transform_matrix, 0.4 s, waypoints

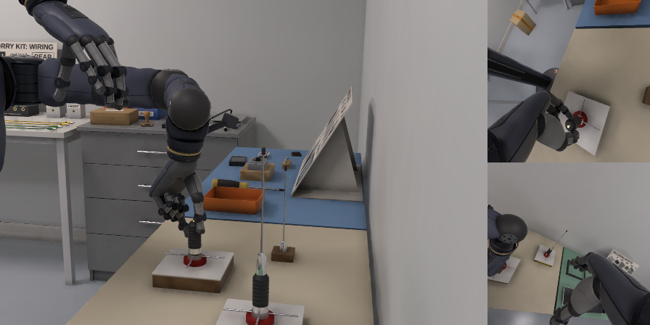R 509 -60 349, 0 0 -100, 100 0 0, 96, tips 15 -12 123, 21 106 124, 4 106 125, -13 107 122, -28 104 102. L 558 139 92, 40 -14 -91, 86 -29 42, 15, tips 15 -24 125, 16 -65 125, 6 -44 63, -10 -42 56, -22 -42 51. Camera 1081 -709 450, -43 87 -23, 89 45 1
right matrix: 0.001 1.000 -0.001 0.509 1.000 -0.001 0.000 -0.060 0.000 -0.001 -1.000 0.349; gripper: 0.096; thumb: 0.015 -0.012 0.123; index: 0.021 0.106 0.124; middle: 0.004 0.106 0.125; ring: -0.013 0.107 0.122; little: -0.028 0.104 0.102
left matrix: 0.322 0.860 0.396 0.558 0.947 -0.292 -0.136 0.139 -0.002 0.419 -0.908 0.092; gripper: 0.015; thumb: 0.015 -0.024 0.125; index: 0.016 -0.065 0.125; middle: 0.006 -0.044 0.063; ring: -0.010 -0.042 0.056; little: -0.022 -0.042 0.051

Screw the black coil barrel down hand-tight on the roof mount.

right matrix: 0.001 1.000 -0.001 0.509 1.000 -0.001 0.001 -0.060 0.001 -0.001 -1.000 0.349
left matrix: -0.508 0.779 0.368 0.559 0.861 0.461 0.213 0.136 -0.004 0.425 -0.905 0.093; gripper: 0.021; thumb: 0.016 -0.021 0.125; index: 0.016 -0.070 0.125; middle: 0.006 -0.043 0.066; ring: -0.010 -0.042 0.058; little: -0.022 -0.041 0.052
